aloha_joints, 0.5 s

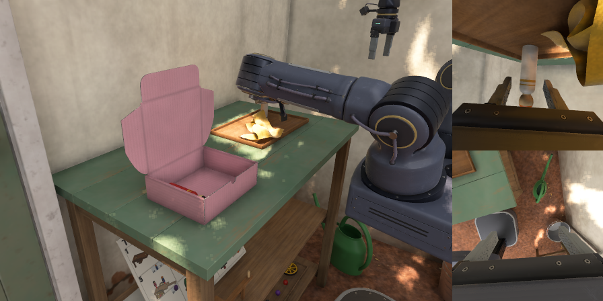R joints 19 5 -1 92 -19 77 -16, 385 -411 257, 0 0 -100, 0 -100 0, 110. L joints 4 84 50 76 27 -36 87, 684 -142 75, 79 -45 -42, 49 87 0, 57. Torso joints 530. Base. Camera -128 836 427, 66 -63 -41, -69 -73 0
[0.068, 1.466, 0.879, 1.329, 0.475, -0.636, 1.512, 0.52, 0.325, 0.095, -0.015, 1.602, -0.337, 1.336, -0.279, 1.00, 0.530, 0.000, 0.000, 0.000]

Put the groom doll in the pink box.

[0.060, 1.476, 0.873, 1.301, 0.479, -0.613, 1.502, 0.54, 0.325, 0.095, -0.015, 1.602, -0.337, 1.337, -0.280, 1.00, 0.530, 0.000, 0.000, 0.000]
